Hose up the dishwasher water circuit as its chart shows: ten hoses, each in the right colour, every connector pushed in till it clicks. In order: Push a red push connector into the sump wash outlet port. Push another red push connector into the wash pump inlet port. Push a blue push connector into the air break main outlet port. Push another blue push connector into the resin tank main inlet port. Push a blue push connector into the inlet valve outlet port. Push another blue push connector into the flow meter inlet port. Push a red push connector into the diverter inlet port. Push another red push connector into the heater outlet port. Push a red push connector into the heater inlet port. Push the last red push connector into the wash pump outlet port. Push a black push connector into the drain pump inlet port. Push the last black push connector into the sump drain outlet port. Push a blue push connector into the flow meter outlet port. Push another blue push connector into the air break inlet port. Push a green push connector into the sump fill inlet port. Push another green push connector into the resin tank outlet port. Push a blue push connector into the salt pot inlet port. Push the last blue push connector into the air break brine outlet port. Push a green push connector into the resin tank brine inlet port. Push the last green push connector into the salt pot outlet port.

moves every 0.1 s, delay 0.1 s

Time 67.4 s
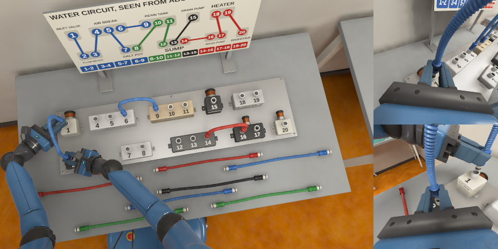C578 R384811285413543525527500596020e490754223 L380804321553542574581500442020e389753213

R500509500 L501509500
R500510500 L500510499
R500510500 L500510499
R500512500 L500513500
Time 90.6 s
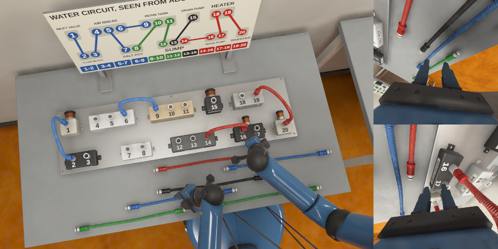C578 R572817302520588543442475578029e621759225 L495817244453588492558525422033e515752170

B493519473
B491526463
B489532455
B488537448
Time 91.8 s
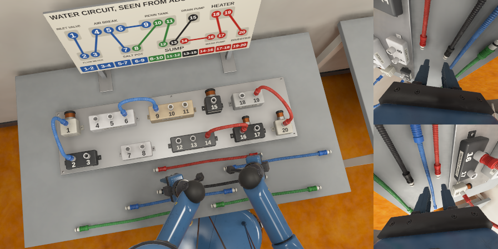C578 R574817280536588531479475595029e588759189 L479817259454588512521524405033e468752183

B495515477
B497508488
hold
hold
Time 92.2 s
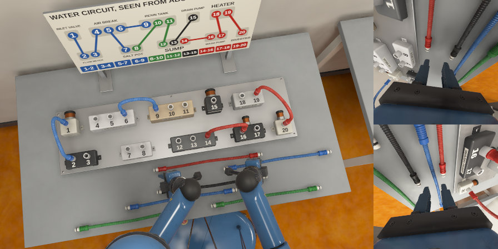C578 R574817276538588528486475596029e580759185 L477817262455588516514524404033e461752187

hold
hold
hold
hold
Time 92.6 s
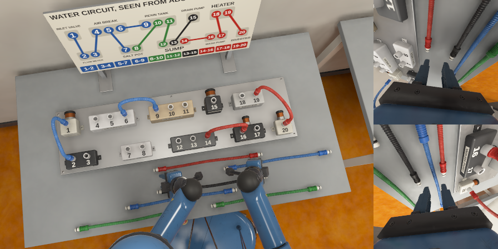C578 R574817276538588528487475596029e580759185 L478817262455588516514525404033e461752187

hold
hold
R501501501 L501501501
R500502506497500499500 L499501506497500500500
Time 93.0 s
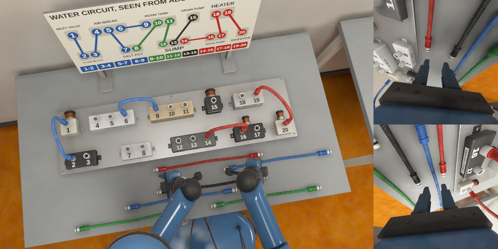C578 R574817276538588528486475596029e580759185 L478817262455588516514524404033e461752187

R498503512493500499500 L498502512493500499500
R497504518489500498500 L497505519490500498500
R496507523487500498500 L497508523488500498500
R496515524487500498500 L497515524487500499500
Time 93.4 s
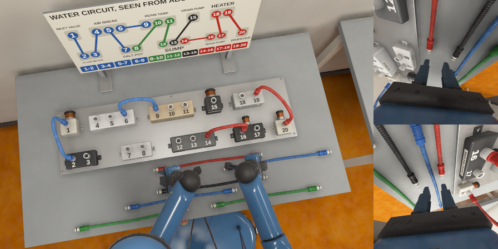C578 R574818280540590520486484598029e577758194 L477818267456590508514515402033e468754191

R497522520489500498500 L497522520489500499500
R499526510494500499500 L498526512494500499500
R499526502 L500526503
R500523498 L500523498500501500500
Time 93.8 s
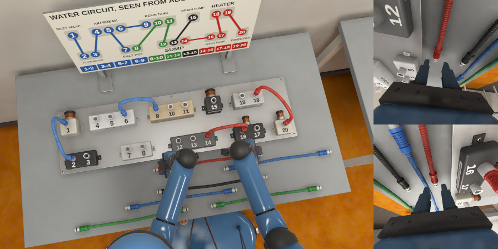C578 R572827289542591506486500599029e572753212 L476827275458590494515500401033e476758204

R500518498 L500519498
R500516499 L500516500
R499513501 L501513501
R499508501 L500508500
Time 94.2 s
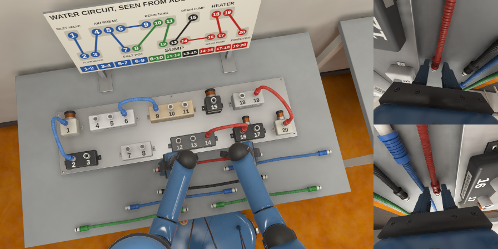C578 R573835288542591506486500599029e571751215 L476835275458590494514500401033e477758206

L500503500
hold
R500501499500500500471 L500500499500500500467
hold
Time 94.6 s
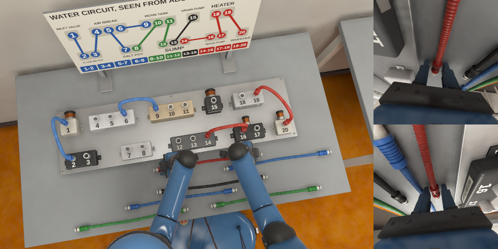C578 R572837289542591506486500599029e570751216 L476837275458590494514500401033e477758207

hold
hold
hold
hold
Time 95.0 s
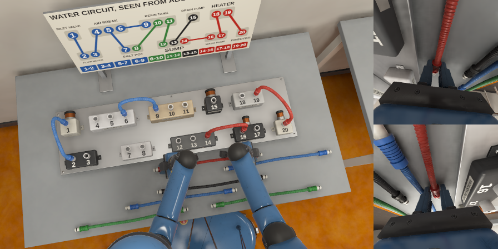C578 R572837289542591506486500599021e570751216 L476837275458590494514500401020e477758207

hold
hold
hold
hold
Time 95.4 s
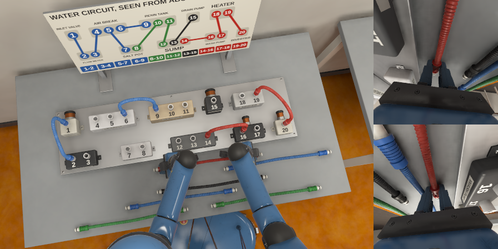C578 R572837289542591506486500599020e570751216 L476837275458590494514500401020e477758207

L499502500
hold
hold
R500492501500501501500 L500490501501499499500
R501483501501501502500 L502478503501499497500
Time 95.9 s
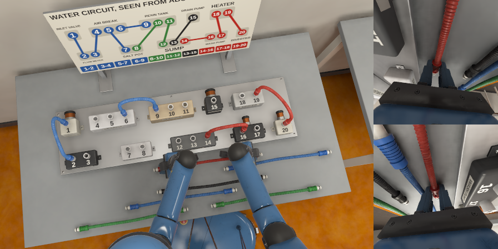C578 R572837289542591506486500599020e570751216 L476836275458590494514500401020e477758207

R502481502502503506500 L507471508503499493500
R503482504503505511500 L513468514505498488500
R502485505504506515500 L517469518506498485500
R501487505505506516500 L520472521506498483500
